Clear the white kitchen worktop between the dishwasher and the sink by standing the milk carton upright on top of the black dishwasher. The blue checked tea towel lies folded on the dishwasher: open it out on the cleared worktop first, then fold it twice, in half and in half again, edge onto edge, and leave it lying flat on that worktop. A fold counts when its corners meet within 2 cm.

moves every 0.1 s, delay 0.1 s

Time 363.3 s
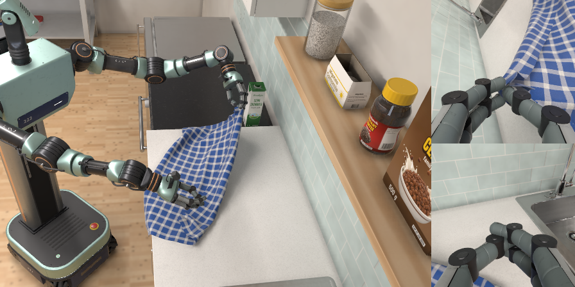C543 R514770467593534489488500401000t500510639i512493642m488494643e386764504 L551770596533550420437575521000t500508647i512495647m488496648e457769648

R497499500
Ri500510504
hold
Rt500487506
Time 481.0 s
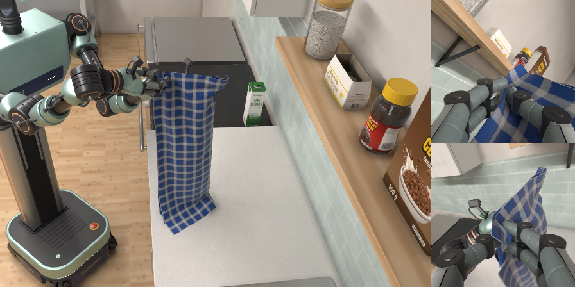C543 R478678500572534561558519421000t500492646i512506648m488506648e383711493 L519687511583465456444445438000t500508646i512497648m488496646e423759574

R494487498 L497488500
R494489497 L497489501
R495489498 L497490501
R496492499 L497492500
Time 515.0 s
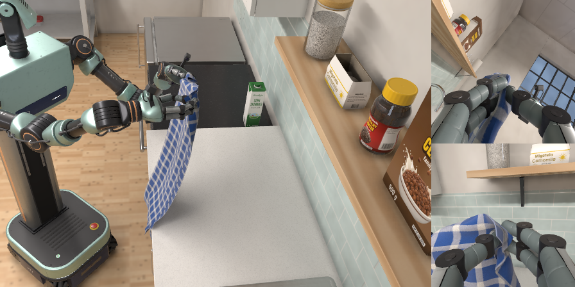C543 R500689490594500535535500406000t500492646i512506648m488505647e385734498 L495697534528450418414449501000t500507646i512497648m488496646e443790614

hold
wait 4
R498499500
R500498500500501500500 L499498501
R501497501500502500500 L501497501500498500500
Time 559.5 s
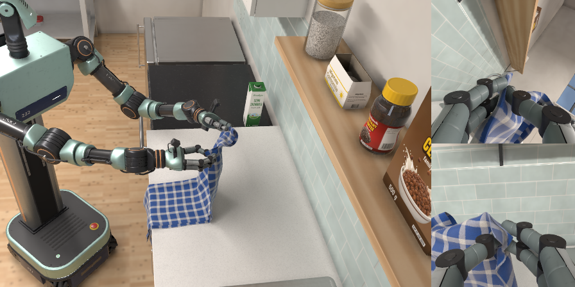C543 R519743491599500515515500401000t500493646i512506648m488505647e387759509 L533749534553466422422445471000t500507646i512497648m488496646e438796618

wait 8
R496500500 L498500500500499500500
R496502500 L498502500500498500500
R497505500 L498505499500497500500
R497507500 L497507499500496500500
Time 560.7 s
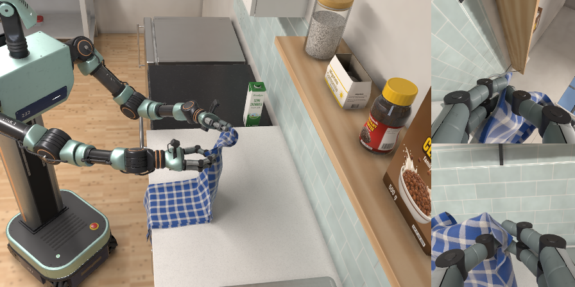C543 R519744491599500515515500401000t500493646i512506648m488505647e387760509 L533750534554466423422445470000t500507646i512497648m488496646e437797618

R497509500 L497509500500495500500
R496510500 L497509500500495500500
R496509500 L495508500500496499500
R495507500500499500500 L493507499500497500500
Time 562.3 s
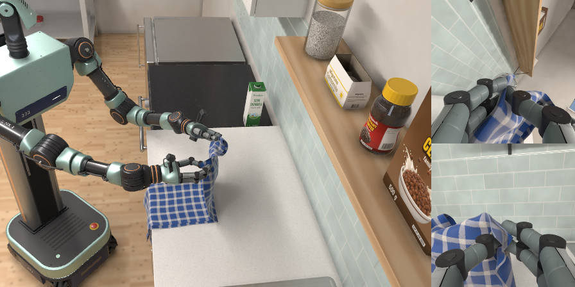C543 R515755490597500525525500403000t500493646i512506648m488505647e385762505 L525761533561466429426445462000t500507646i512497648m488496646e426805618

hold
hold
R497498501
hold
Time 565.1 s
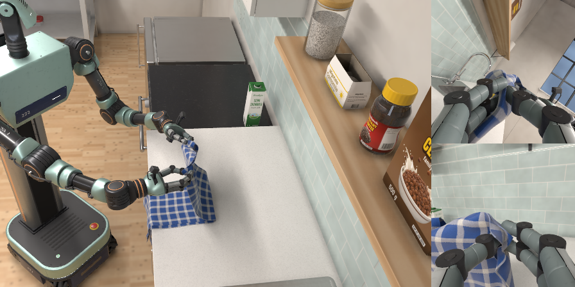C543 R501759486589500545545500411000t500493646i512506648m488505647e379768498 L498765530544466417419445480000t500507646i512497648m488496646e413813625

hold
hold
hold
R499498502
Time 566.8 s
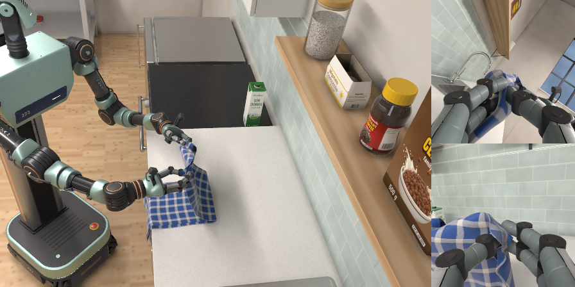C543 R500761486589500545545500411000t500493646i512506648m488505647e378771498 L496767530544466417419445480000t500507646i512497648m488496646e411813625

R493503500 L494503499
R495503500 L495502500
R496501500
R497500500 L498500500
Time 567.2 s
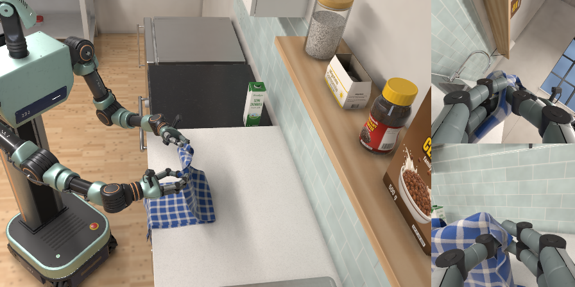C543 R498762485589500545545500411000t500493646i512506648m488505647e377774498 L495768529544466417419445480000t500507646i512497648m488496646e409814624

hold
hold
hold
hold
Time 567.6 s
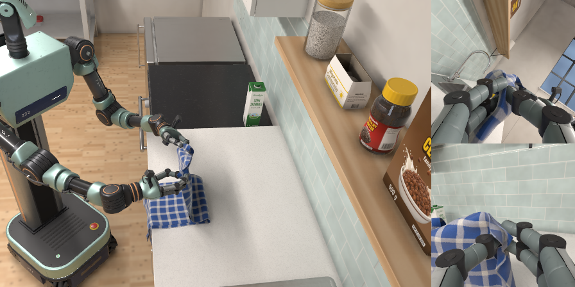C543 R498763485589500545545500411000t500493646i512506648m488505647e377774498 L494768529544466417419445480000t500507646i512497648m488496646e409814624

hold
hold
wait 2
L499498501
R500496501500501500500 L502497501
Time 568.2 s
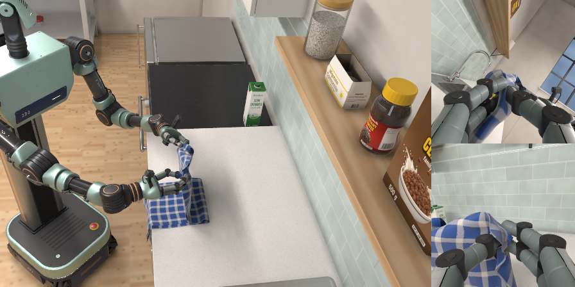C543 R498763485589500545545500411000t500493646i512506648m488505647e377774498 L494768529544466417419445480000t500507646i512497648m488496646e409814624

R503494502 L506494501
R506491503500502499500 L511491502500499500500
R509488504500504499500 L516488503
R511486505500504500500 L518487504500499500500
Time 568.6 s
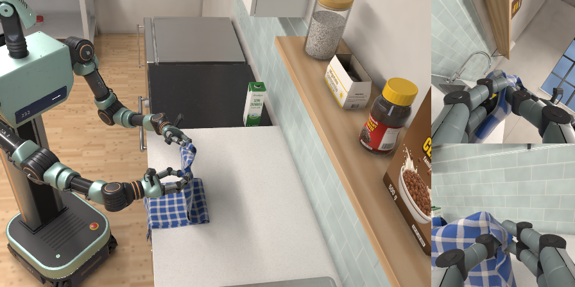C543 R500761485590500543543500410000t500493646i512506648m488505647e378773499 L498766530544466417419445479000t500507646i512497648m488496646e412813624

R511485505500504500500 L519486504
R511485504500504500500 L519486504500499500500
R511485504500504500500 L519486503500498500500
R510486504500505500500 L519487503
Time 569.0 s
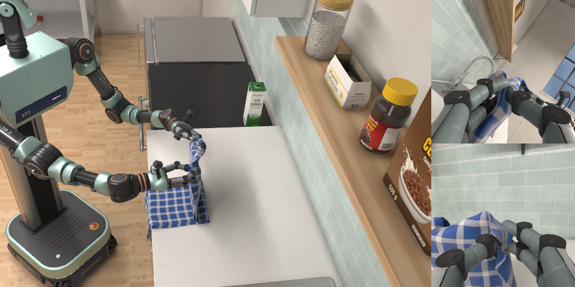C543 R505755487593500538538500407000t500493646i512506648m488505647e381768501 L507761531545466417419445478000t500507646i512497648m488496646e420809624

R509487504500505500500 L519487503500498500500
R508488504500505500500 L518489502500498500500
R507490504500505500500 L517490502500498500500
R506491504500505500500 L516490502500498500500
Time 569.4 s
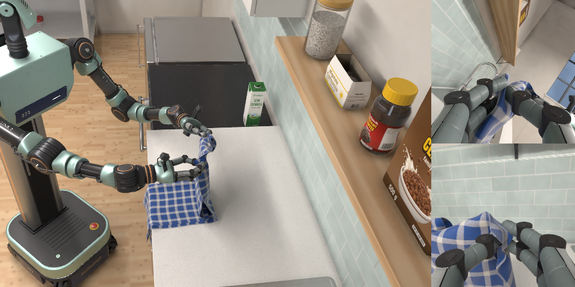C543 R511750488595500531531500405000t500493646i512506648m488505647e383764503 L516756532547466419420445476000t500507646i512497648m488496646e427805623

R506491504500505500500 L516490501500497500500
R506490504500505500500 L516491501500497500500
R505490504500505500500 L516491501500498500500
R505490504500505499500 L516490502500498500500
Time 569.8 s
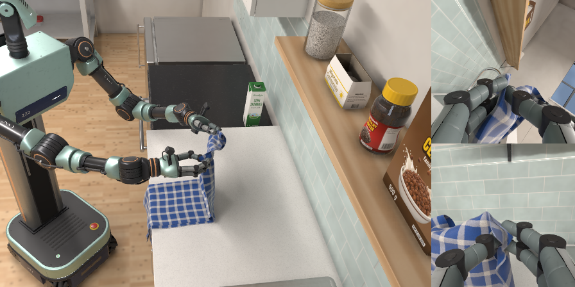C543 R515747490597501524524500403000t500493646i512506648m488505647e385762506 L524753533550466420421445474000t500507646i512497648m488496646e432801621

R505491504500505499500 L515490502500497500500
R504492504500505500500 L512492501
R502494503 L508494500500498500500
R500498501500502500500 L504498500
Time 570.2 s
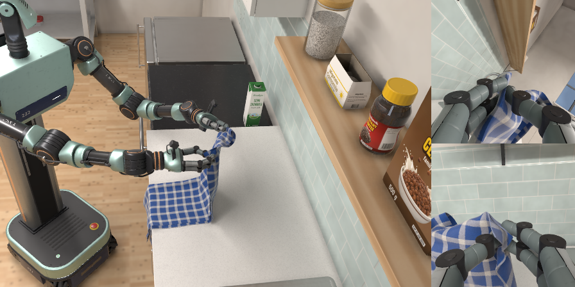C543 R518743491599500517517500401000t500493646i512506648m488505647e387760509 L531749533553466422422445471000t500507646i512497648m488496646e437797619

R498502500 L501502499500498500500
R497506501 L498506499500498500500
R497509501 L497509500500497500500
R497511500 L497510500500497500500
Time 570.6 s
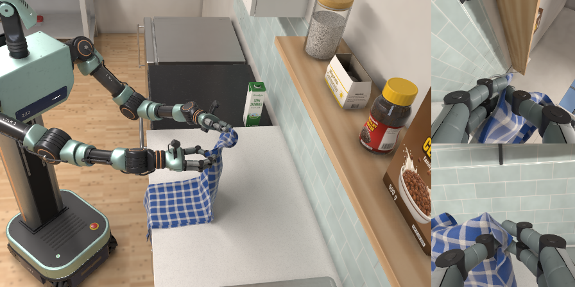C543 R519745492599500515515500401000t500493646i512506648m488505647e387760509 L533751533555466424423445469000t500507646i512497648m488496646e437797618

R496511499 L496510500500497500500
R495510499500498500500 L493511500500497500500
R493509499500497500500 L490509499
R492507498500496500500 L487507499
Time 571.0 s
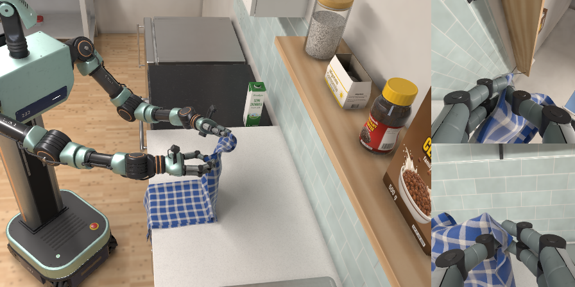C543 R519750491599500516516500401000t500493646i512506648m488505647e386761509 L532756534558466426424445466000t500507646i512497648m488496646e433800617

R492507497500495500500 L486507500
R491506497500495499500 L485507500
R490506498500495499500 L484506499
R490506498500496500500 L483505499500502499500
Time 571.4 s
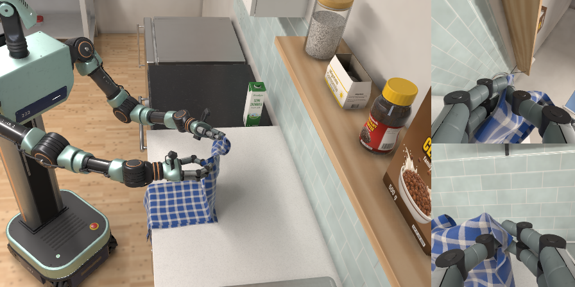C543 R516754490597500523523500403000t500493646i512506648m488505647e385762506 L527760534559466426424445465000t500507646i512497648m488496646e429804619

R489505497500496500500 L482504499500503499500
R488505498500496500500 L482504499500503500500
R488505497500497500500 L481504498500503500500
R488504497500497500500 L481504498500504500500
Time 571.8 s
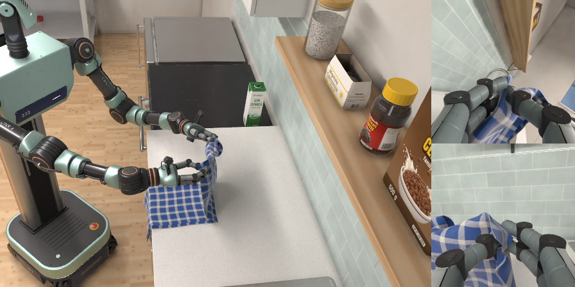C543 R513757489596500529529500404000t500493646i512506648m488505647e384765504 L520763533556466425423445468000t500507646i512497648m488496646e424807621

R488504498500496500500 L482504498500504500500
R488505498500496500500 L482504498500503500500
R489504497500497500500 L483505499500503500500
R489504497500497500500 L484503499500503499500
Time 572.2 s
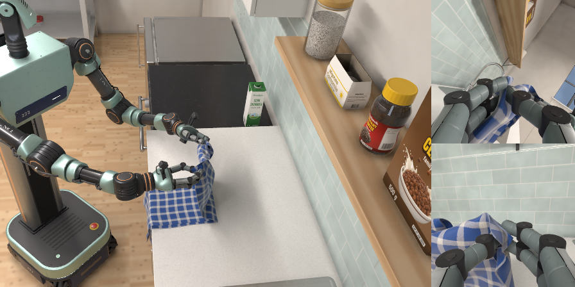C543 R509760488594500533533500406000t500493646i512506648m488505647e381768503 L512766532552466422422445472000t500507646i512497648m488496646e420809623

R490504498500497500500 L485503498500503499500
R491504498500497499500 L486503498500503500500
R491504498500497499500 L488504498500502500500
R491504498500497500500 L488504498500502500500
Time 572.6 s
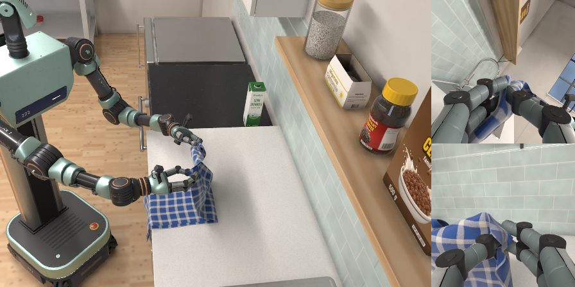C543 R505762487593500538538500407000t500493646i512506648m488505647e380770501 L506768532549466420420445475000t500507646i512497648m488496646e416811624

R491503499500497500500 L487503498500503500500
R491504499500498500500 L488503498
R491504498500498500500 L488503498500502500500
R491503498500497500500 L488503498500503500500
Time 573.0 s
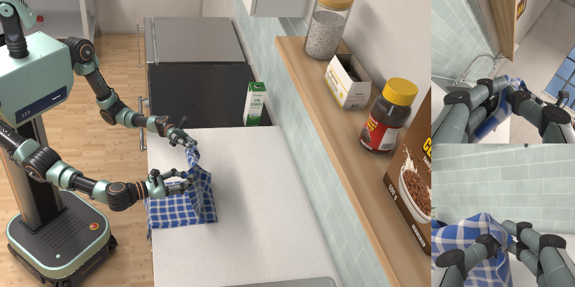C543 R502764486591500541541500409000t500493646i512506648m488505647e378772500 L501770531546466418420445478000t500507646i512497648m488496646e413813624

R492503498 L489503499
R494502499500498500500 L491502499500501500500
R495501500 L494501499500501500500
hold
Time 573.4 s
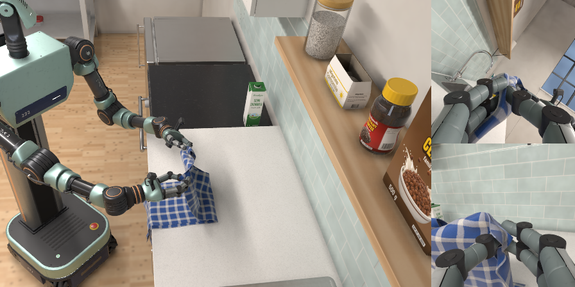C543 R499766485590500544544500410000t500493646i512506648m488505647e377773498 L497772530544466417419445480000t500507646i512497648m488496646e410814625

L498499501
hold
hold
L499499500
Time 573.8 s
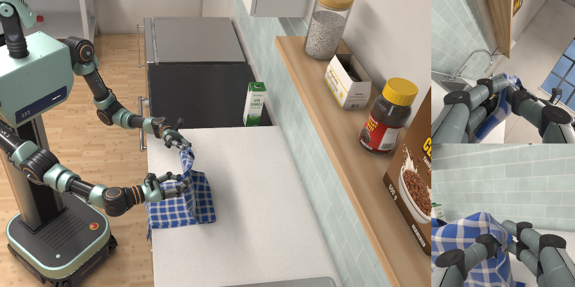C543 R499767485589500545545500411000t500493646i512506648m488505647e377773498 L497772530544466417419445480000t500507646i512497648m488496646e410814625

hold
hold
hold
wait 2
R497499500 L497499500
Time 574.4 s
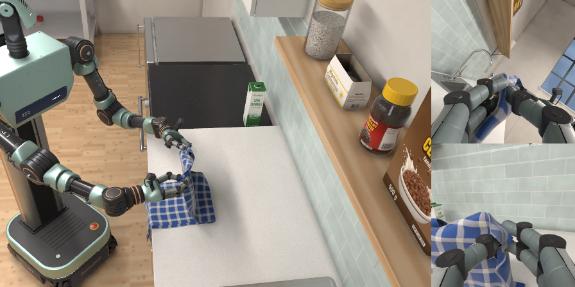C543 R499767485589500545545500411000t500493646i512506648m488505647e377773498 L497772530544466417419445480000t500507646i512497648m488496646e410814625

R496499500 L496499500
R495499500 L496499500
R495499500 L496499500
R495499500 L496499500
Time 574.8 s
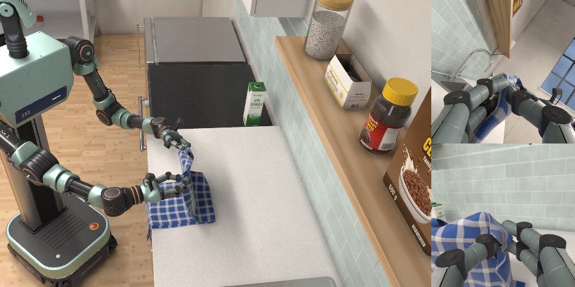C543 R498767485589500545545500411000t500493646i512506648m488505647e377774498 L496772530544466417419445480000t500507646i512497648m488496646e409814625

L496498500
R497499500 L497498500
hold
hold
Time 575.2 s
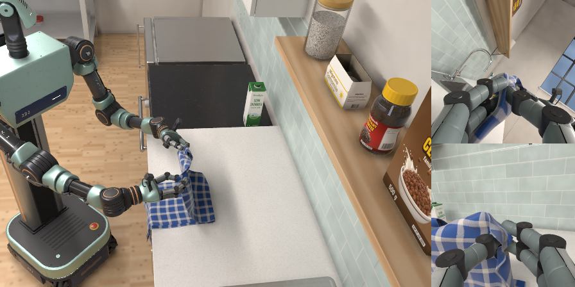C543 R497767485589500545545500411000t500493646i512506648m488505647e376775499 L495772529544466417419445480000t500507646i512497648m488496646e408814625

R498498501
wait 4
L498499500
hold
R496499500 L497499500
R495499500 L496499500
R495499500 L495499500
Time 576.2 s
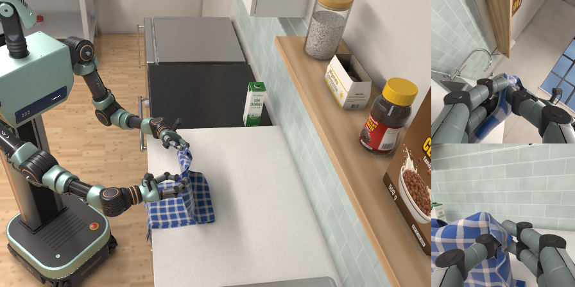C543 R497767485589500545545500411000t500493646i512506648m488505647e376776499 L495772529544466417419445480000t500507646i512497648m488496646e408814624

R496499500 L496499500
R496499500 L497499500
hold
hold
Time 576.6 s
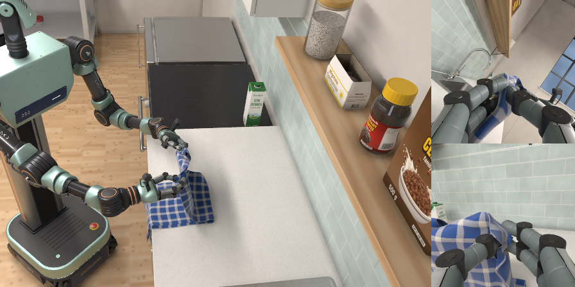C543 R496767485589500545545500411000t500493646i512506648m488505647e375777499 L493772529544466417419445480000t500507646i512497648m488496646e407815624

hold
hold
L498499501
L498500501
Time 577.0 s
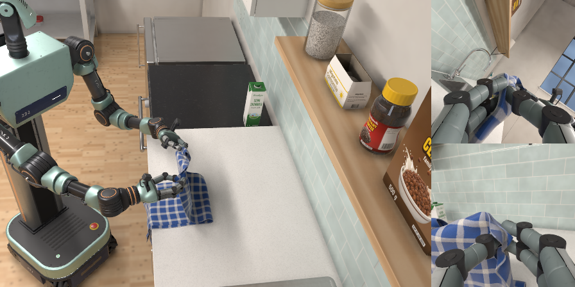C543 R496767485589500545545500411000t500493646i512506648m488505647e375777499 L493772529544466417419445480000t500507646i512497648m488496646e407815624

hold
hold
hold
hold
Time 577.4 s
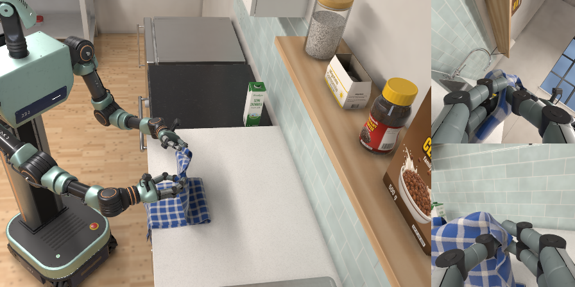C543 R496767485589500545545500411000t500493646i512506648m488505647e375777499 L493773529544466417419445480000t500507646i512497648m488496646e407815624

hold
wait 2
R497500500499499500500 L498500500502500497500
R495502500497499499500 L496501500504501494500
R493504499495499499500 L494503500506502491500
